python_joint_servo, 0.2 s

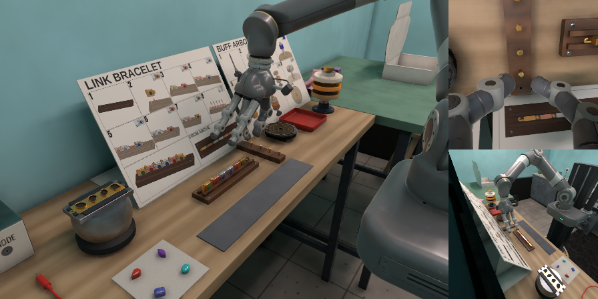R joints 72 52 76 109 -71 76 -84, 545 -126 63, 1 11 -99, 8 99 11, 18, tips 0 -22 176, 30 123 159, 0 20 178, -30 122 159. Torso joints 706. Camera 79 600 473, 54 -69 -48, -79 -61 0
arm.servo_j([1.256, 0.913, 1.321, 1.906, -1.247, 1.325, -1.461])
arm.gripper.move(0.018)
arm.move_thumb(0.000, -0.022, 0.176)
arm.move_index(0.030, 0.123, 0.159)
arm.move_middle(0.000, 0.020, 0.178)
arm.move_ring(-0.030, 0.122, 0.159)
torso.move(0.706)

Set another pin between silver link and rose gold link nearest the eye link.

arm.servo_j([1.258, 0.911, 1.322, 1.913, -1.249, 1.315, -1.447])
arm.move_index(0.030, 0.125, 0.156)
arm.move_middle(0.000, 0.019, 0.178)
arm.move_ring(-0.030, 0.125, 0.157)
